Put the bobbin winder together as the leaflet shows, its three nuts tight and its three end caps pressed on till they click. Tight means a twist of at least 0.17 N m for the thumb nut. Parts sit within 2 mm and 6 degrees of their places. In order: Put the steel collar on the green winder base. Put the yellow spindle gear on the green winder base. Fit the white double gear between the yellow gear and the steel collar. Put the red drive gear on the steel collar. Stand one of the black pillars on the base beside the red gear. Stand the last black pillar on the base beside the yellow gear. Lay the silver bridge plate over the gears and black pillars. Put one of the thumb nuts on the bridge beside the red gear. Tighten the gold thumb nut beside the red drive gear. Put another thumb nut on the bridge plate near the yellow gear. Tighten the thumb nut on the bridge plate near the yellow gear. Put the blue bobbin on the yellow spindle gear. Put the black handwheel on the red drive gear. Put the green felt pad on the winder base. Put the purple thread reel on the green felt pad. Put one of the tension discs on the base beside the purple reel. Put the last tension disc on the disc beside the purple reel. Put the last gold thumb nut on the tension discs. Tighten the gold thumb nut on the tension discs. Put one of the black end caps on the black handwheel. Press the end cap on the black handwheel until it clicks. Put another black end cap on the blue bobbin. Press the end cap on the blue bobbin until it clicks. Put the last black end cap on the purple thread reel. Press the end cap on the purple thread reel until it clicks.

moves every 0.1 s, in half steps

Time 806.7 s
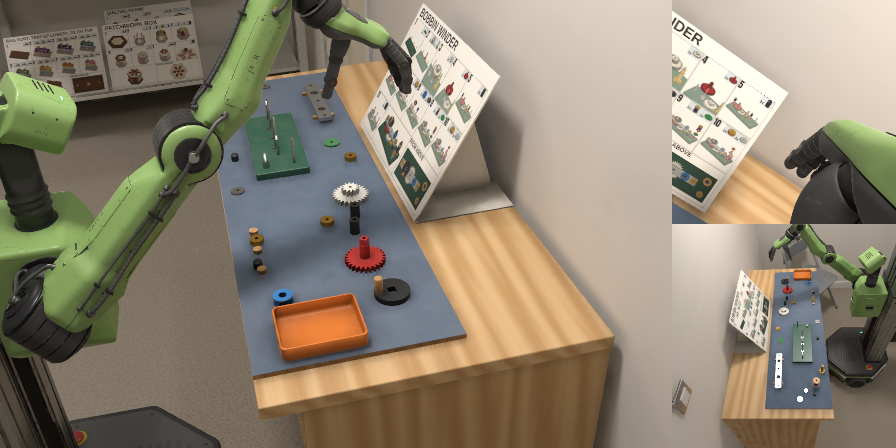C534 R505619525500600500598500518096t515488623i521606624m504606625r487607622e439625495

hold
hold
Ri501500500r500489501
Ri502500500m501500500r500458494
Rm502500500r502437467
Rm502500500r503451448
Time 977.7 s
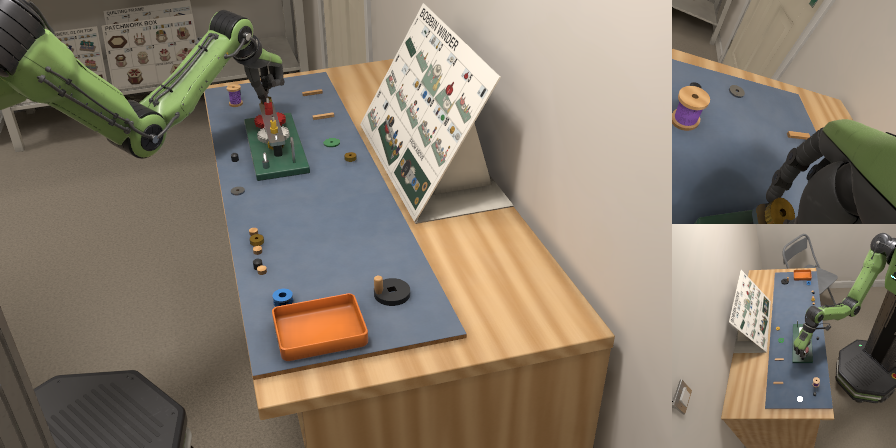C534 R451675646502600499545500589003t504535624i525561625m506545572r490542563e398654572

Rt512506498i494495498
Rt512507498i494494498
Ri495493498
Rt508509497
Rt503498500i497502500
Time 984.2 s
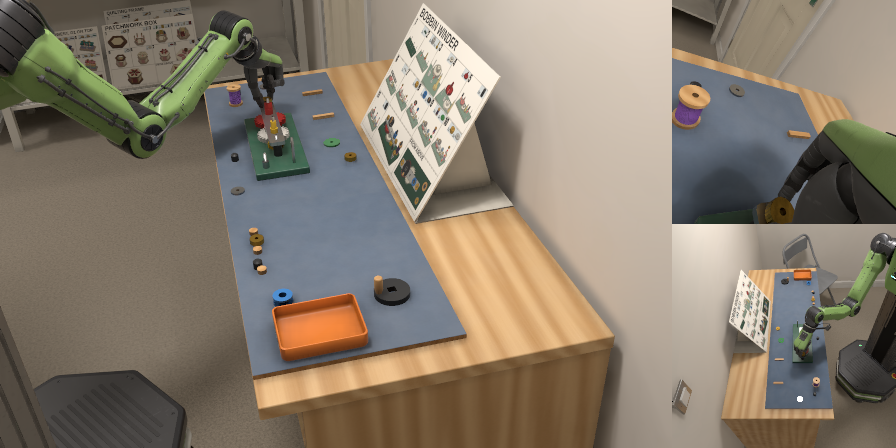C534 R451675646502600499546500589011t516530624i515568625m506545572r490542563e398654572

R500500500t496496500i504503499
Rt489500500i510499500
Rt485505500i515495500
Rt486508500i513492500
Rt494509500i506492499
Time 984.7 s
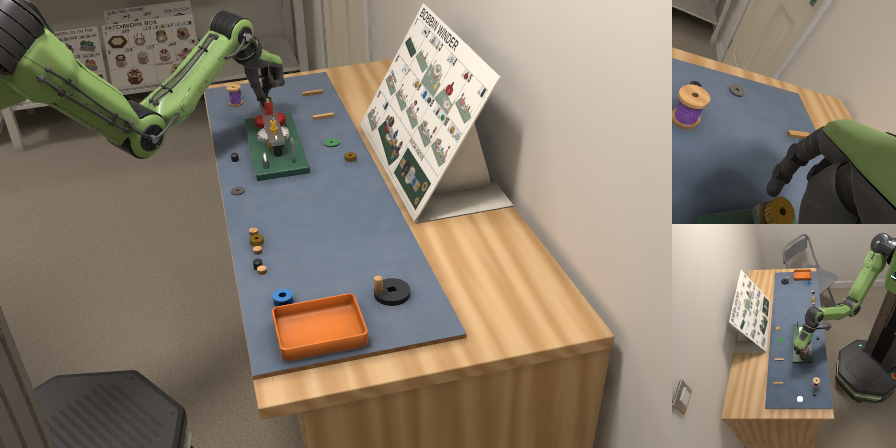C534 R451675646502600499546500589009t501531624i530565625m506545572r490542563e398654572

Rt502510500i498492499
Rt508510499i494490498
Rt509506500
Ri496494499
Rt508504499i495495498
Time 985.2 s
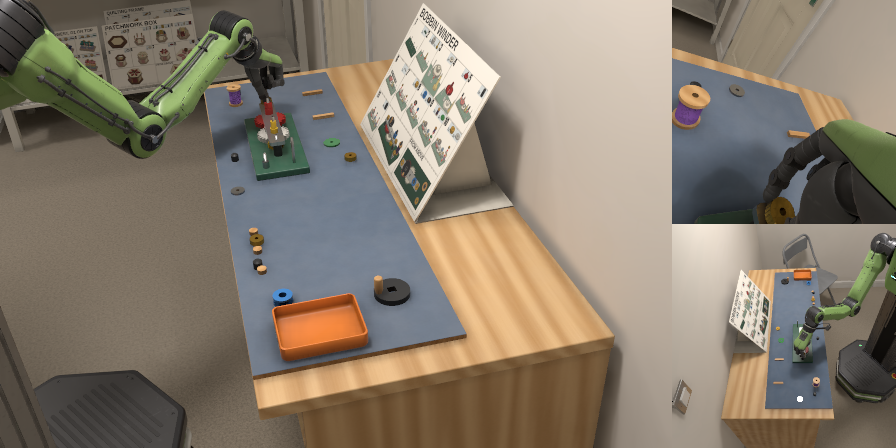C534 R451675646502600499546500589000t502537625i529559625m506545572r490542563e398654572

Rt509504499i494495498
R500500500t511504498i494495497
Rt511505498i494495497
Rt511507497i494494497
Rt510508497i494492497
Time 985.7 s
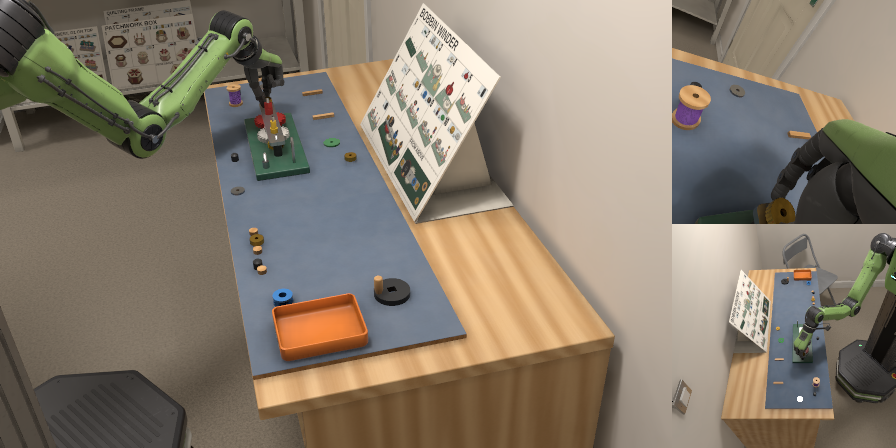C534 R451675646502600499545500589007t510532624i521564625m506545572r490542563e397654572

Rt508509497
Rt503499500i496501500
Rt501497500i498503500
Rt500495500i498505500
Rt498496500i501503500
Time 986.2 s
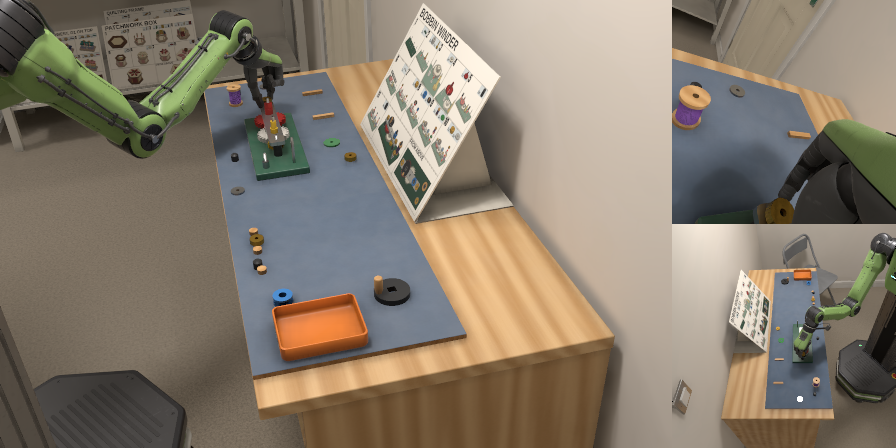C534 R451675646502600499545500589013t516529624i515569625m506545572r490542563e398654572

Rt492498500i507501500
Rt486503500i513496500
Rt485507500i515493500
Rt491509500i510492500
Rt499509500i501492499
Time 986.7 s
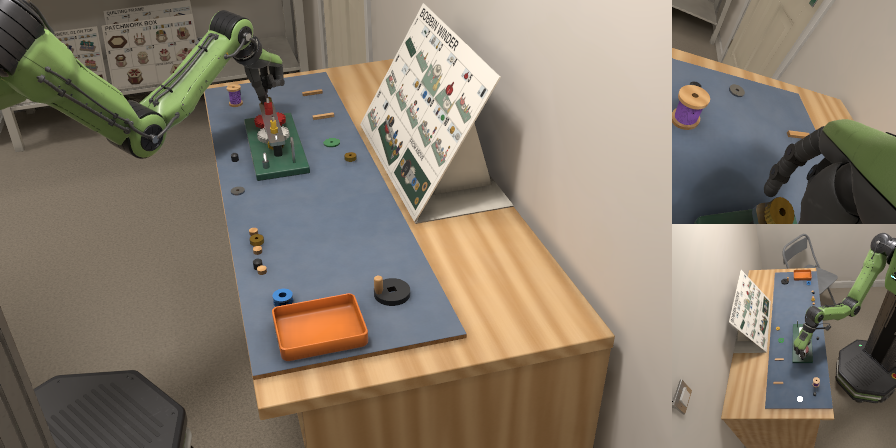C534 R451675646502600499546500589007t499532625i532564625m506545572r490542563e398654572

Rt506510499i495490498
Rt509510499i494490498
Rt509505500i496494499
Ri496495498
Rt509505499i495496498
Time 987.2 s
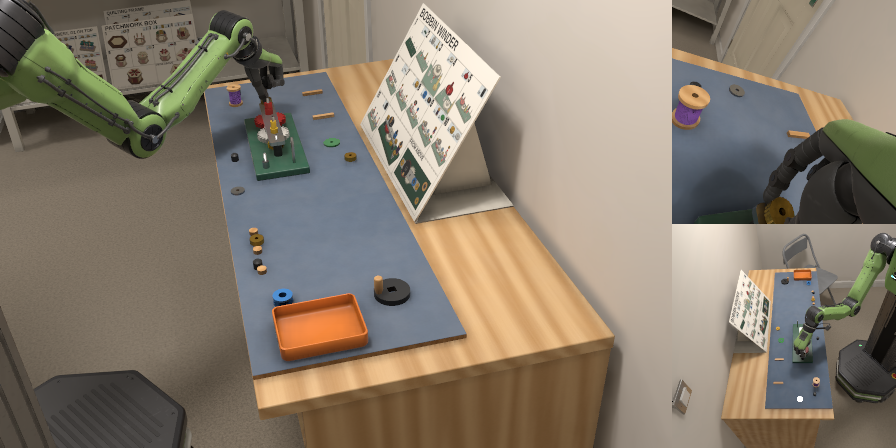C534 R451675646502600499546500589000t503536625i528559625m506545572r490542563e398654572

Rt510505498i494496497
Rt511505497i494495497
Rt511506497i494494497
Rt510507497i494493497
Rt509509498i494492498
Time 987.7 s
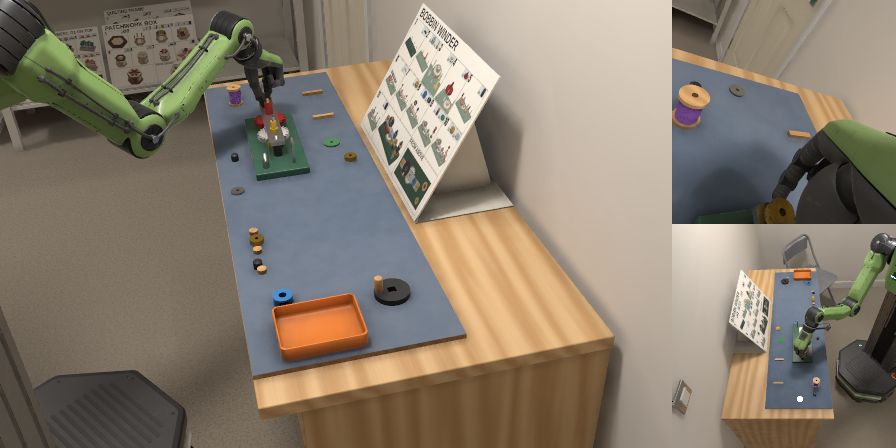C534 R451675646502600499545500589007t511532624i519564625m506545572r490542563e398654572

Rt508509498
Rt503498500i498502500
Rt501495500i499505500
Rt500494500i500505500
Rt495496500i505503500
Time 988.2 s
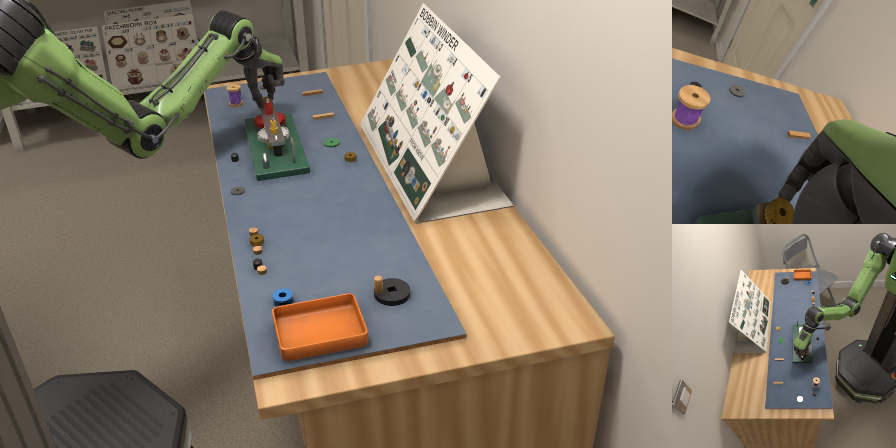C534 R451675646502600499546500589014t516528624i515569625m506545572r490542563e398654572

Rt488501500i511499500
Rt485506500i515494500
Rt487508500i512492500
Rt496509500i505492499
Rt504510499i498491498
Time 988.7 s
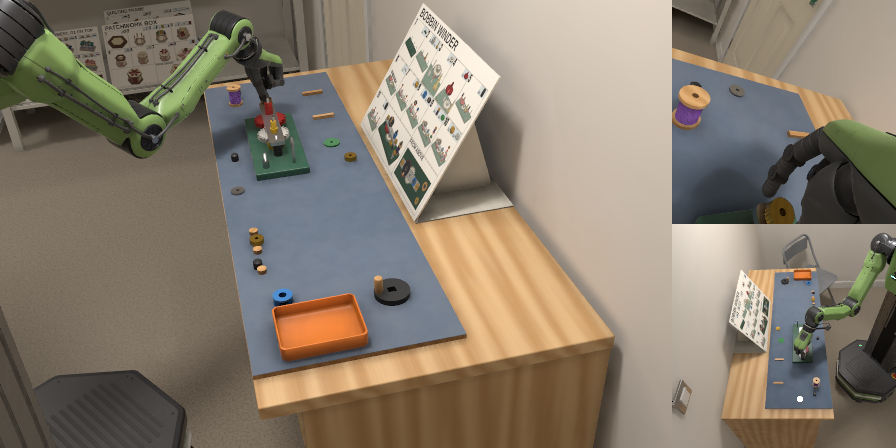C534 R451675646502600499546500589005t499533625i532562625m506545572r490542563e398654572

Rt509511499i494490498
Rt509506500
Ri496495499
Rt508504499i495495498
Rt509504498i494496497
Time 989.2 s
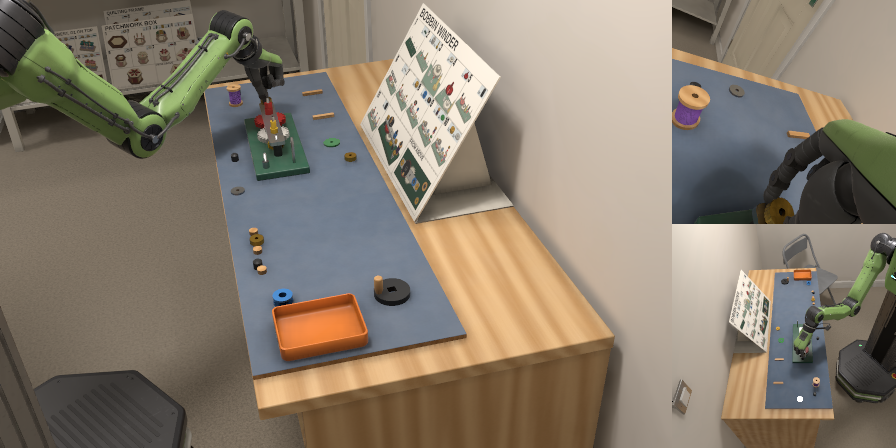C534 R451675646502600499546500589000t503537625i527559625m506545572r490542563e398654572

Rt510505498i494496497
Rt511506498i494495498
Rt511507498i494494498
Rt510508497i494493497
Rt509509497i496491497
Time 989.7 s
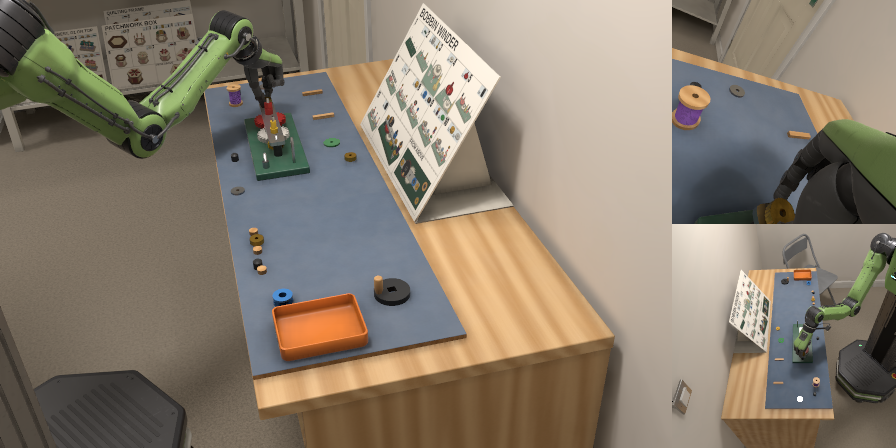C534 R451675646502600499545500589008t512532625i518565625m506545572r490542563e398654572

Rt505499500i497501500
Rt503496500i499503500
Rt501494500i499505500
Rt497496500i502503500
Rt491499500i509500500
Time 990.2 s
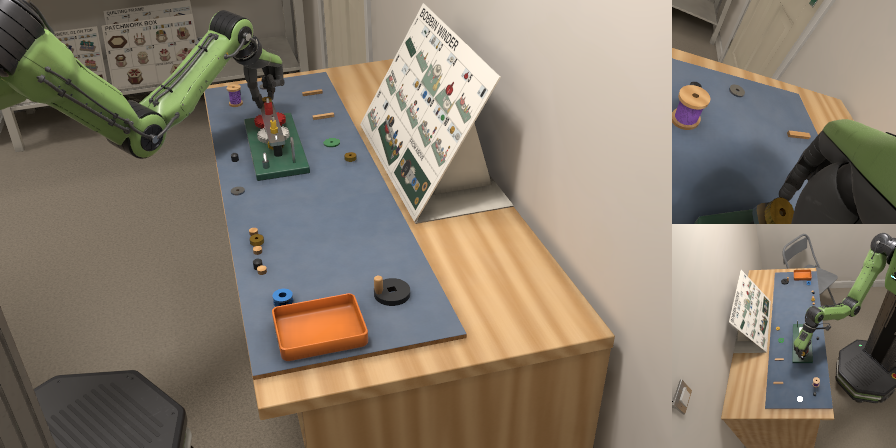C534 R451675646502600499546500589015t516527625i515570625m506545572r490542563e398654572

Rt485504500i514496500
Rt485508500i514493500
Rt492509500i507492500
Rt501510499i500491499
Rt508510499i495490498
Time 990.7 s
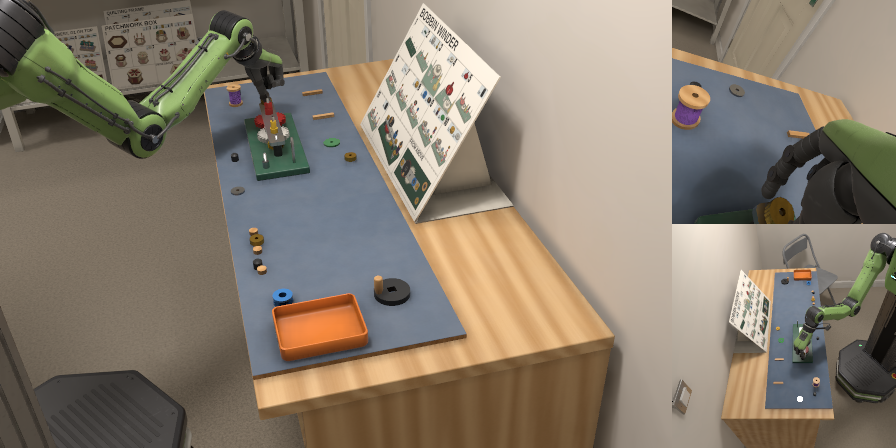C534 R451675646502600499546500589001t500536625i531561625m506545572r490542563e398654572

Rt508509499i494491498
Rt508505499i495494498
Rt508504500i495495498
Rt509504499i495495497
R500500500t510505498i494495497
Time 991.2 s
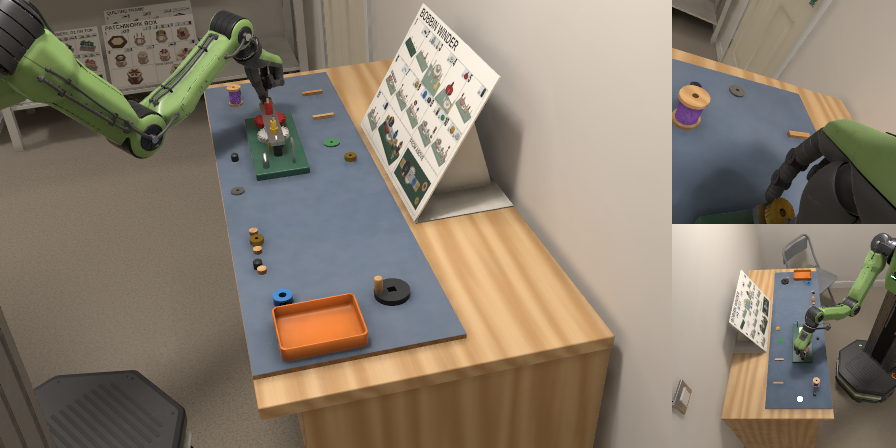C534 R451675646502600499546500589002t503536625i526561625m506545572r490542563e398654572

Rt511505498i494495497
Rt512506498i494494498
Rt511508498i494493498
Rt509509497
Rt507510497i497491497
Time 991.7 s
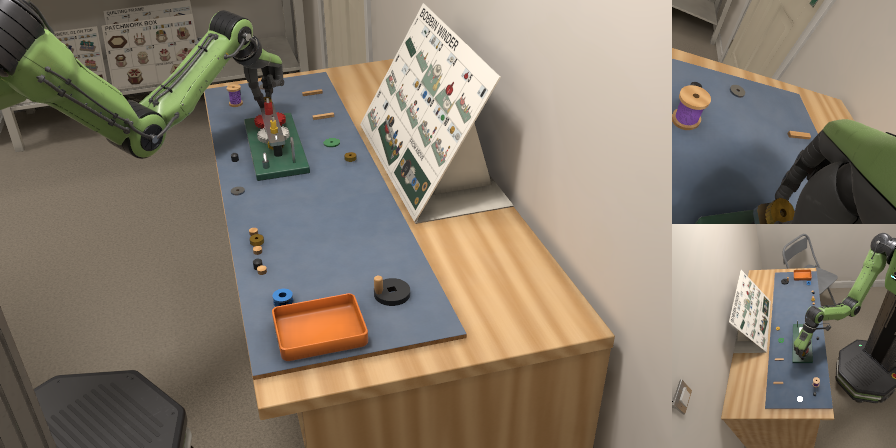C534 R451675646502600499545500589008t515532625i517566625m506545572r490542563e397654572

R502500499t502497500i498502500
Rt500494500i498505500
Rt498495500i500505500
Rt493497500i506502500
Rt487502500i513498500
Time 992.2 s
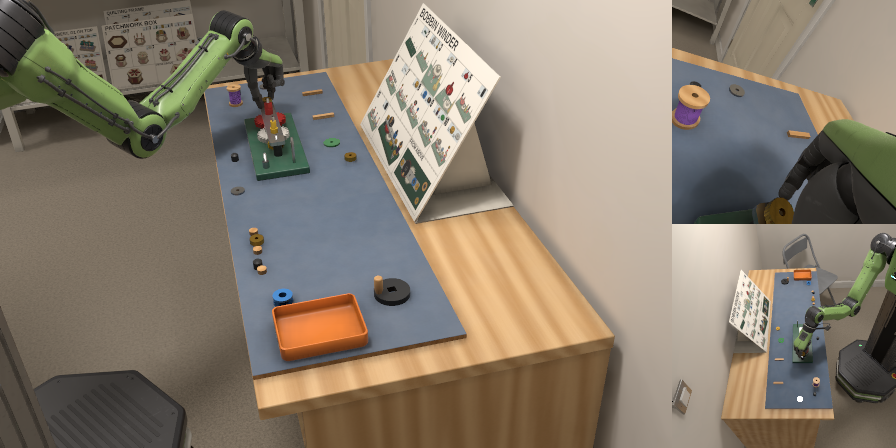C534 R451675646502600499546500589016t514527625i517570625m506545572r490542563e398654572

Rt484507500i515493500
Rt489509499i510492499
Rt497509499i502492499
Rt505510499i496491498
Rt508510499i494490498
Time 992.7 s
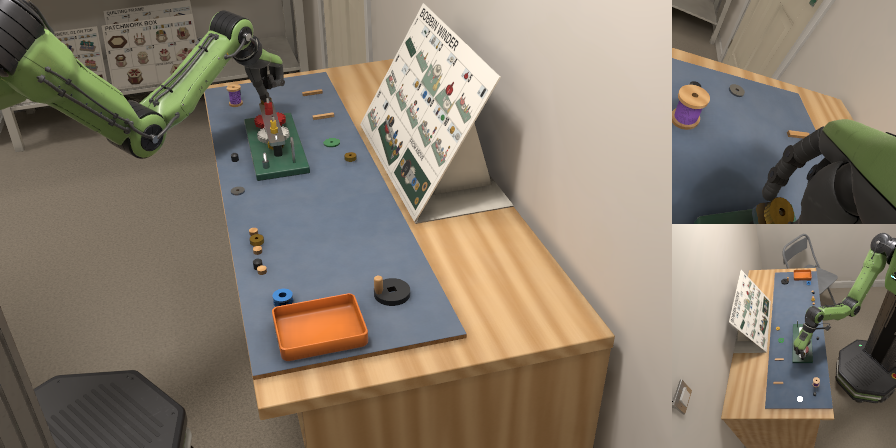C534 R451675646502600499546500589000t500537624i530559624m506545572r490542563e398654572

Rt509505500i496494499
Ri496495499
Rt509504499i495495498
Rt510505499i495495498
Rt510505498i494495497
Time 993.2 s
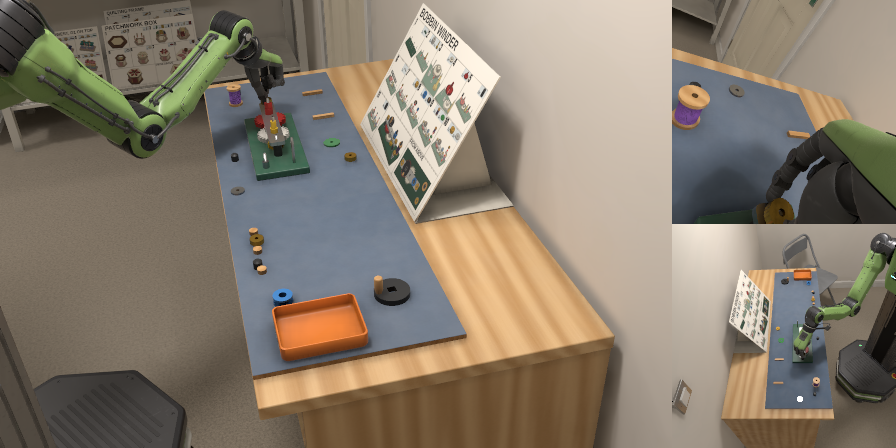C534 R451675646502600499546500589003t505535624i525561625m506545572r490542563e398654572

Rt511506498i494495497
Rt511507497i494494497
Rt510508497i495492497
Ri497492498
Rt504498500i498502500
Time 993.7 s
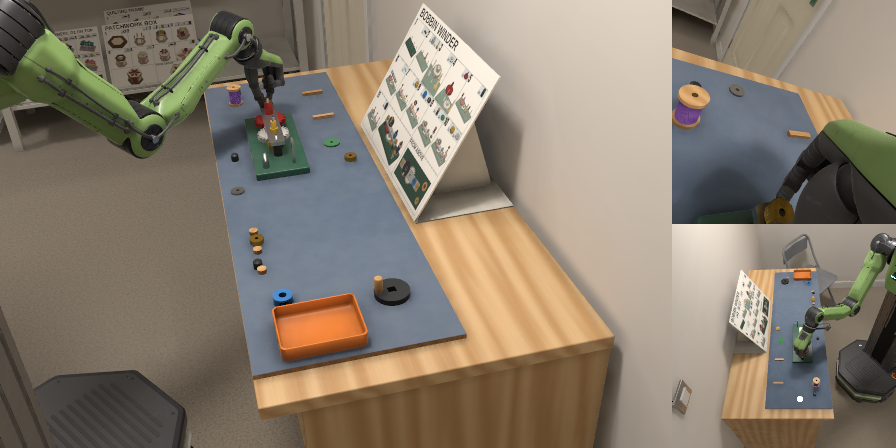C534 R451675646502600499546500589008t514532624i516565625m506545572r490542563e398654572

Rt502495500i498504500
Rt501494500i499505500
Rt496496500i503503500
R500500500t489500500i510500500
Rt485506500i514495500
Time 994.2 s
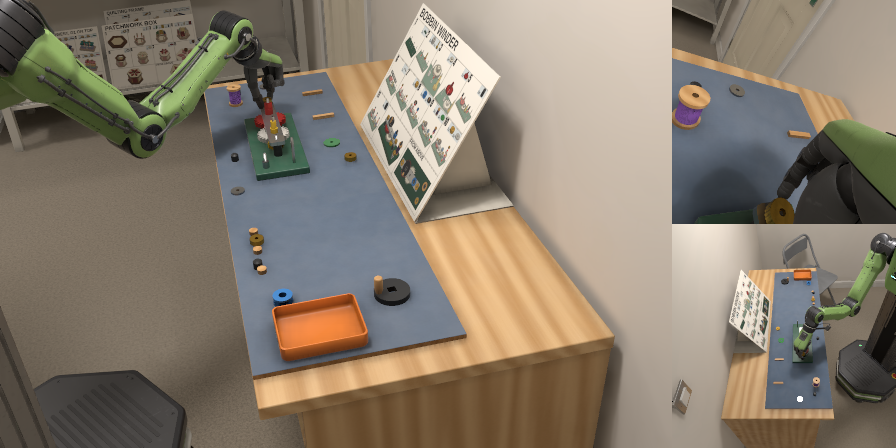C534 R451675646502600499546500589016t511526624i519570625m506545572r490542563e398654572

Rt486508500i513493500
Rt494509500i506492500
Rt503509500i499491499
Rt508511499i494490498
Rt510506500
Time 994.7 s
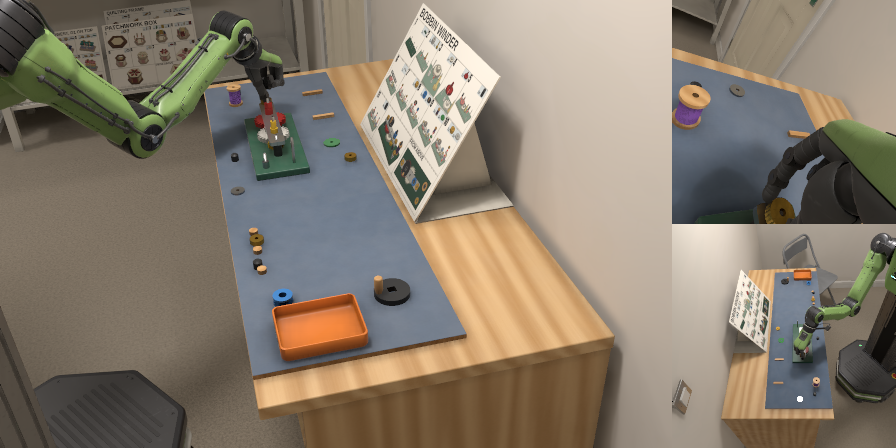C534 R451675646502600499546500589000t501538625i529558625m506545572r490542563e398654572

hold
Rt508504499i496495498
Rt509504499i495496498
Rt510505498i494496497
Rt511505498i494495497
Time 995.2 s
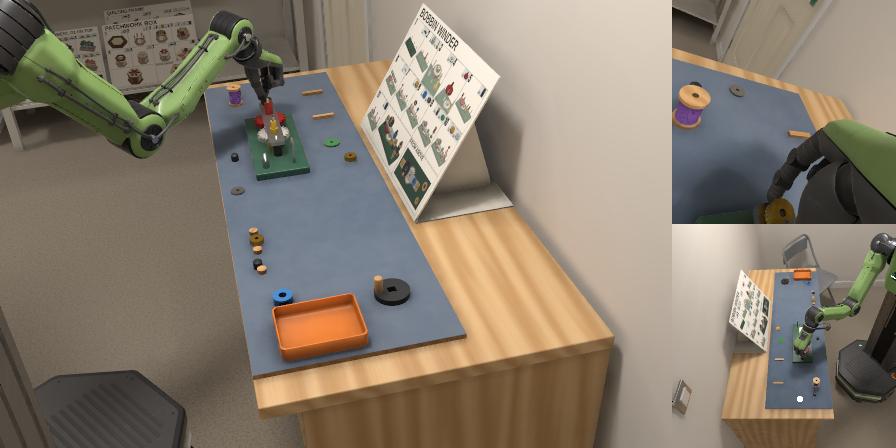C534 R451675646502600499545500589003t505535625i525562625m506545572r490542563e397654572

Rt511506497i494494497
Rt510508498i494493498
Rt509509498
Rt505499500i497501500
Rt503497500i498503500
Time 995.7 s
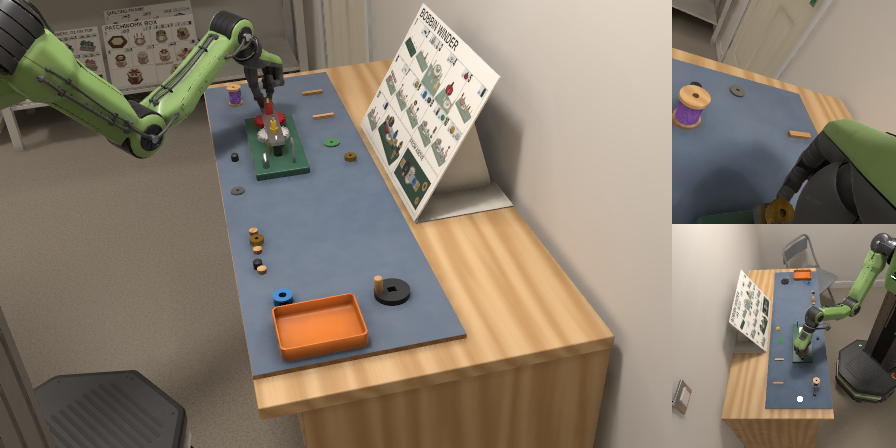C534 R451675646502600499545500589009t515532625i516566625m506545572r490542563e397654572

Rt502494500i499505500
Rt498496500i501504500
Rt492498500i507501500
Rt486503500i513496500
Rt485507500i514493500
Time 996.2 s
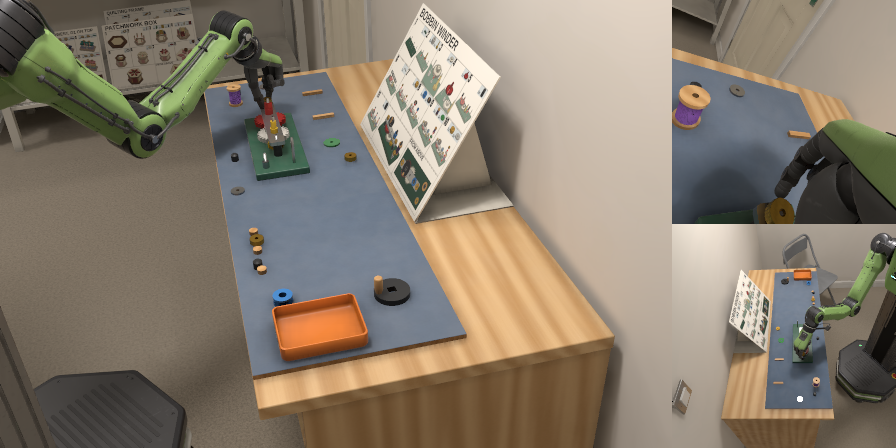C534 R451675646502600499546500589015t508527625i523569625m506545572r490542563e398654572

Rt491509499i509492499
Rt499509499i501492499
Rt506510499i496491498
Rt508510499i494490498
Rt508505500i496494499
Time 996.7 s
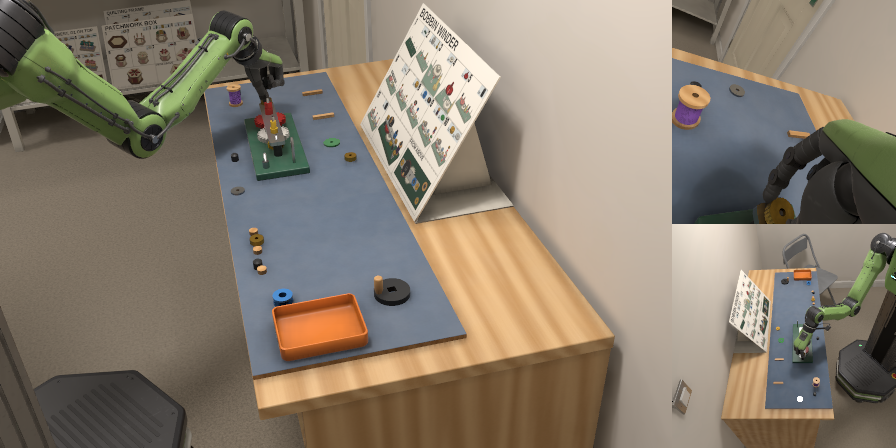C534 R451675646502600499546500589000t502538624i529559625m506545572r490542563e398654572

Rt508505499i496495498
Rt509504499i495495498
Rt510504499i495495498
Rt511505498i494495497
Rt511506498i493495497
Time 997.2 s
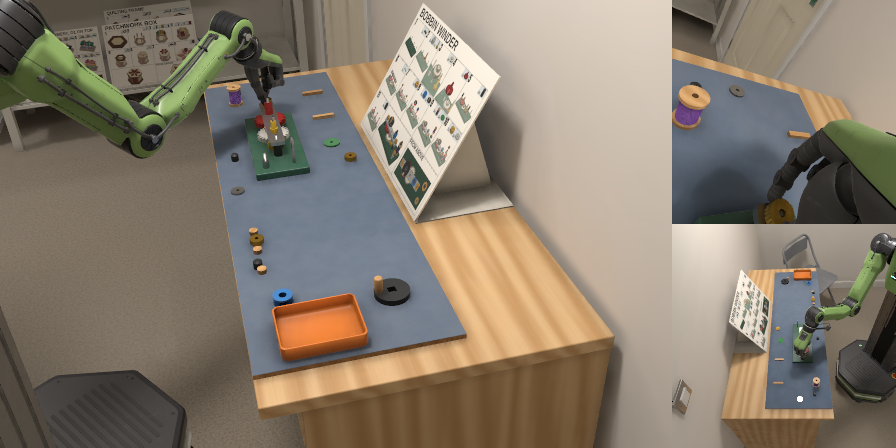C534 R451675646502600499545500589004t506534624i524562625m506545572r490542563e398654572

Rt511507497i493494497
Rt510508498i495492498
Rt508509497
Rt504498500i498502500
Rt502495500i498504500
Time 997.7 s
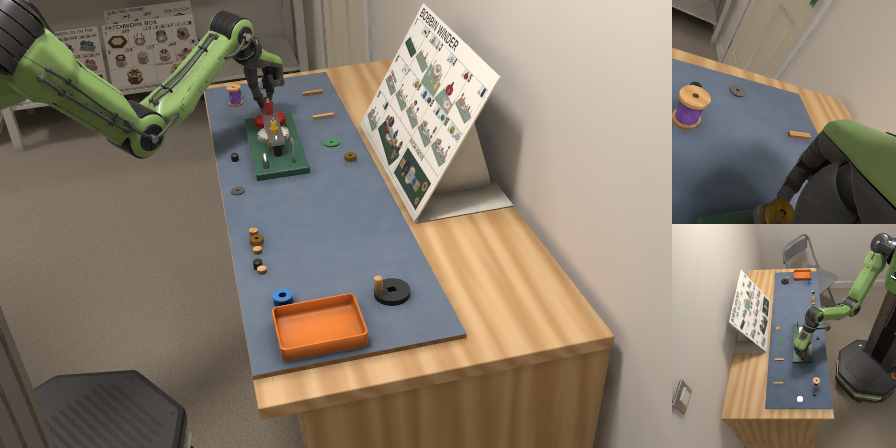C534 R451675646502600499545500589009t516531624i516566625m506545572r490542563e397654572

Rt500494500i499505500
Rt495497500i505503500
Rt488501500i511499500
Rt485506500i515494500
Rt487508500i512492500
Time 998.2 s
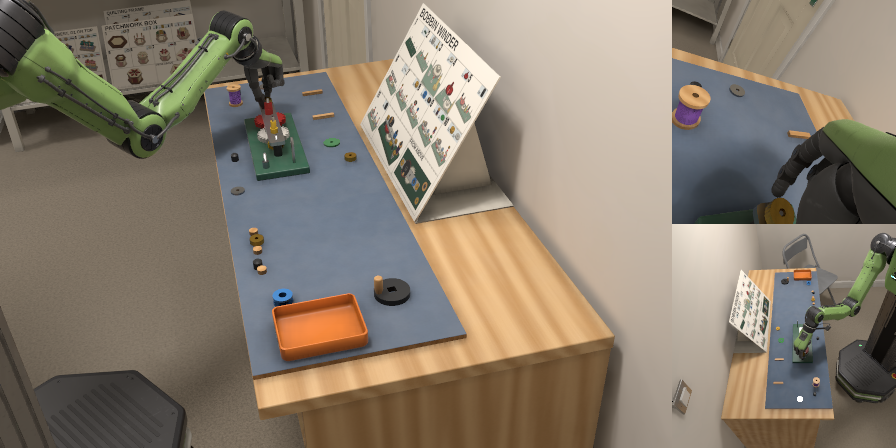C534 R451675646502600499546500589013t505529624i526568625m506545572r490542563e398654572

Rt495509500i504492499
Rt503510499i497491498
Rt508511499i494490498
Rt509506500
Ri496494499
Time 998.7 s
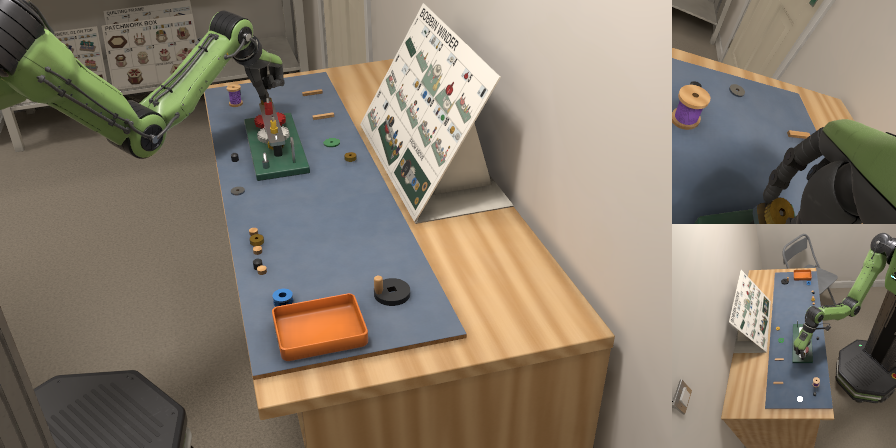C534 R451675646502600499546500589000t502538625i528559625m506545572r490542563e398654572

Rt509504499i496495498
Rt510504498i495495497
Rt511504498i494495497
Rt511506498i493495497
Rt511507498i493494498
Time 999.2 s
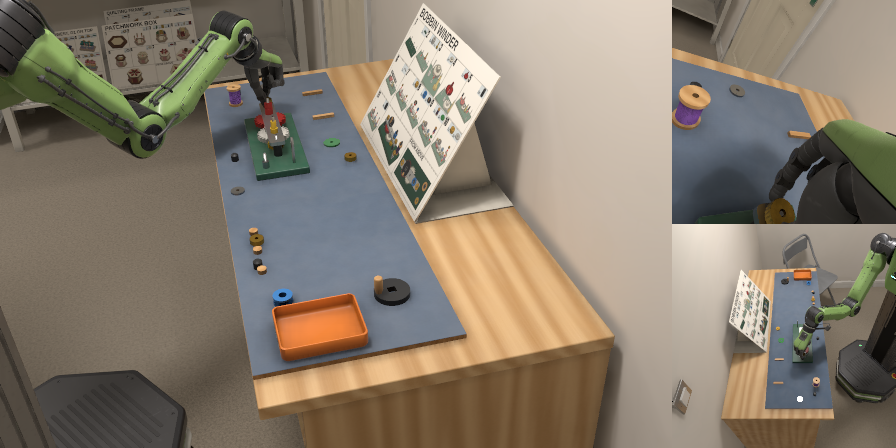C534 R451675646502600499545500589006t507533624i523563625m506545572r490542563e397654572

Rt510508497i494493497
Rt509509497
Rt504499500i497501500
Rt502496500i498503500
Rt501495500i499505500
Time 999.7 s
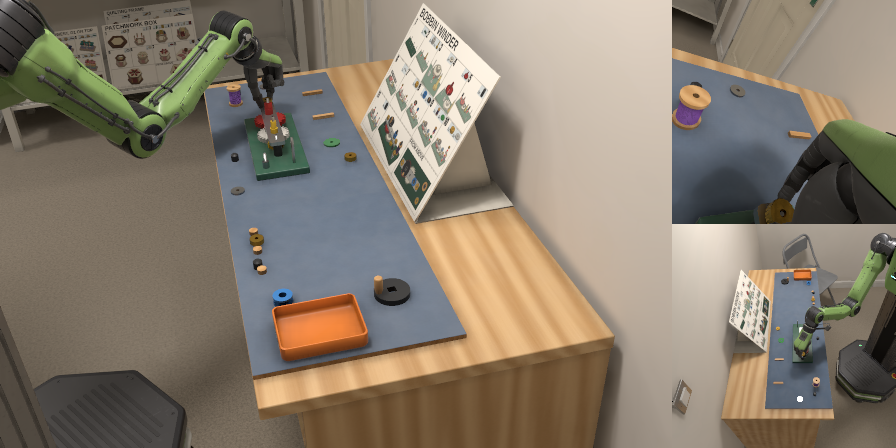C534 R451675646502600499545500589011t516530624i515567625m506545572r490542563e397654572

Rt497496500i502503500
R502500499t490499500i509500500
Rt485504500i514495500
R500500500t485508500i514493500
Rt492509500i507492500
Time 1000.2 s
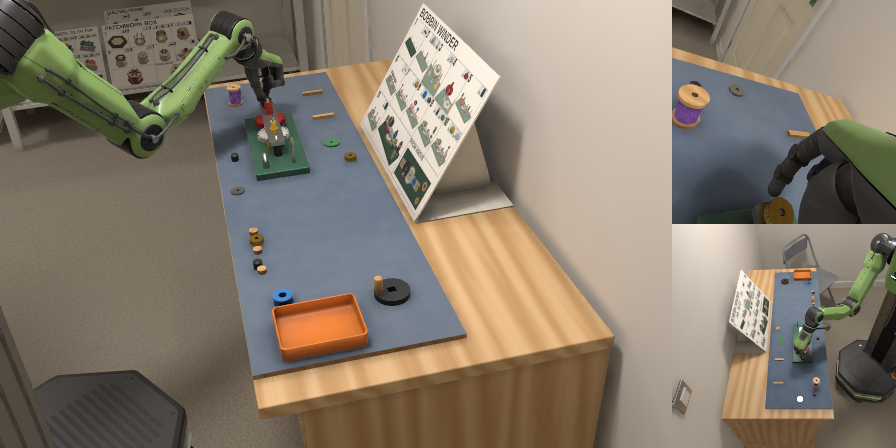C534 R451675646502600499546500589010t501530625i529566625m506545572r490542563e398654572

Rt501510499i500492499
Rt508510499i495490498
Rt508509499i494491498
Rt509505500i496494498
Rt509504500i496495498
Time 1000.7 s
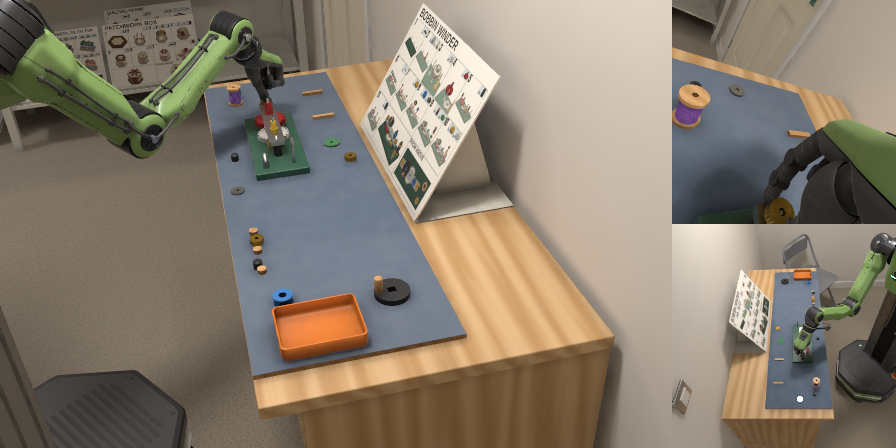C534 R451675646502600499546500589000t501537624i528559625m506545572r490542563e398654572

Rt510504499i495495498
Rt511505498i494496497
Rt511505498i494495497
Rt511506497i494494497
Rt510508497i494493497
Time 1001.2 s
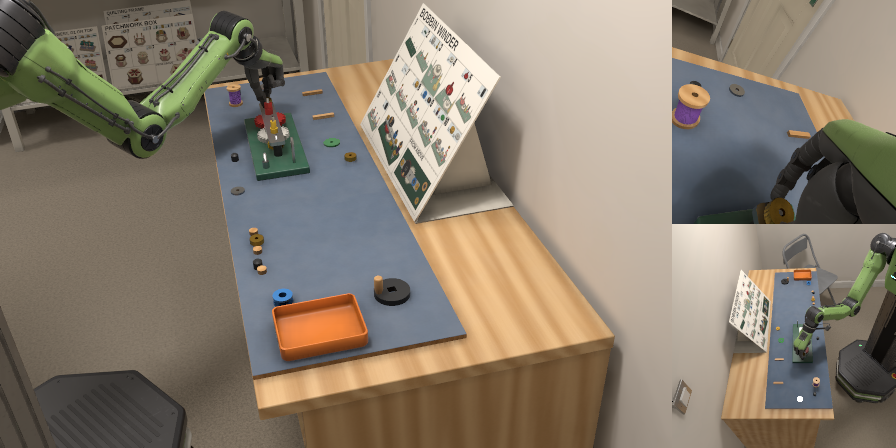C534 R451675646502600499546500589006t509533624i521564625m506545572r490542563e398654572

Rt509508498i495492498
Rt508509498
Rt503497500i498502500
Rt502494500i499505500
Rt500494500i501505500
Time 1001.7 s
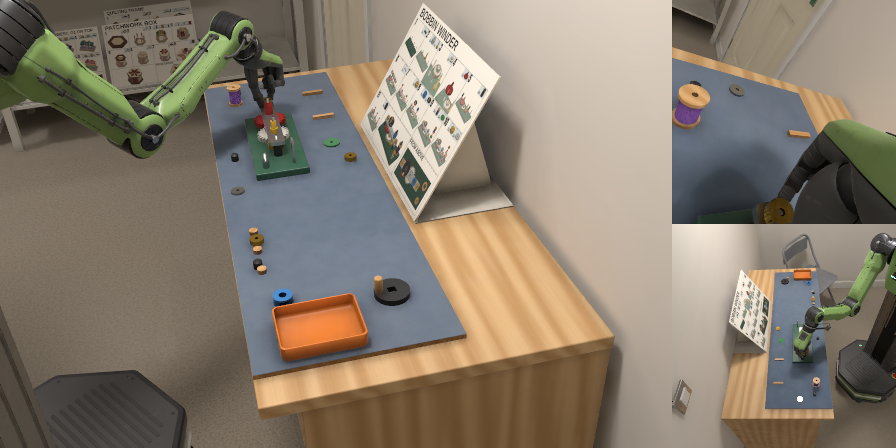C534 R451675646502600499546500589011t516529624i515567625m506545572r490542563e398654572

Rt494497500i506502500
R500500500t487502500i512498500
Rt484507500i514493500
Rt489509500i510492500
Rt497509499i503492499
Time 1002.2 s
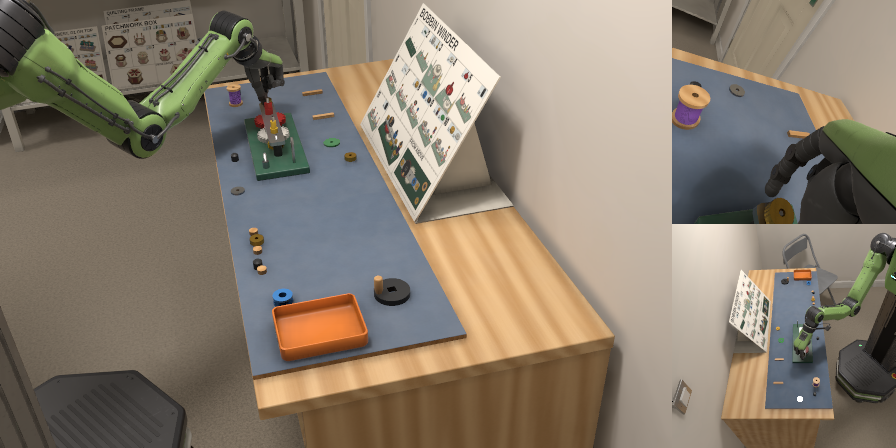C534 R451675646502600499546500589008t499532625i531564625m506545572r490542563e398654572

Rt505510499i497491498
Rt508510499i494490498
Rt508505500i495494499
Rt508504500
Rt509504499i496496498
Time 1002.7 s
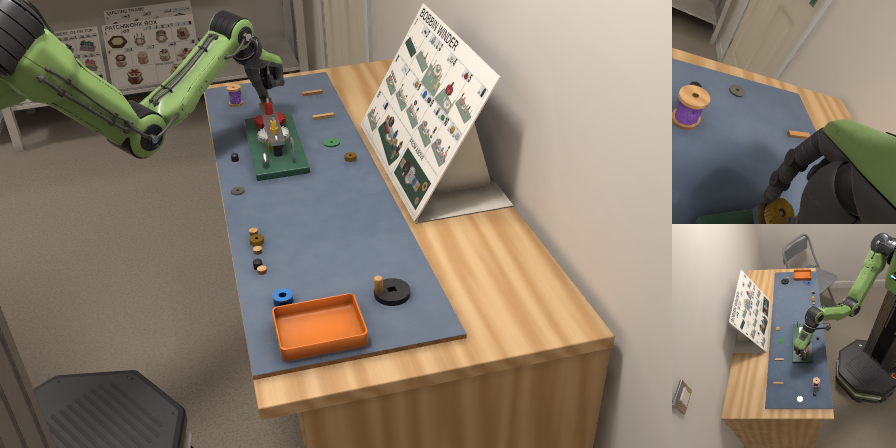C534 R451675646502600499546500589000t502537624i528559625m506545572r490542563e398654572

Rt510504498i495496497
Rt511505498i494496497
Rt511506498i493495497
Rt511507498i494494498
Rt510508498i495492498
